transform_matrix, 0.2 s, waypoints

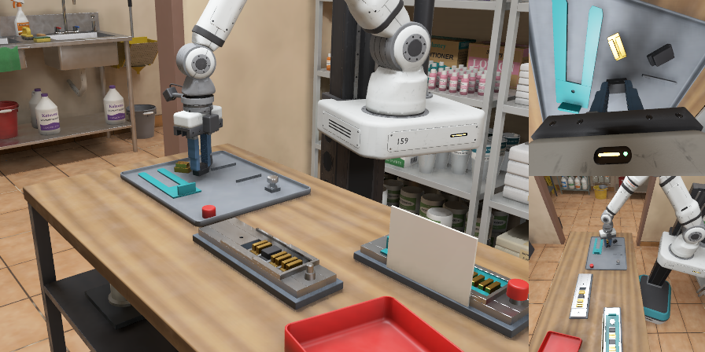R 96 -507 918, 0 0 -100, -60 80 0, 26. Base. Camera 1273 -756 1316, -89 30 -34, 32 95 0
matrix: -0.796 -0.605 -0.001 0.096 -0.605 0.796 0.002 -0.507 0.000 0.002 -1.000 0.918; gripper: 0.026
base: 0.000 0.000 0.000

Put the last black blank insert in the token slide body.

matrix: -0.802 -0.598 -0.001 0.109 -0.598 0.802 0.001 -0.506 0.000 0.002 -1.000 0.950; gripper: 0.019
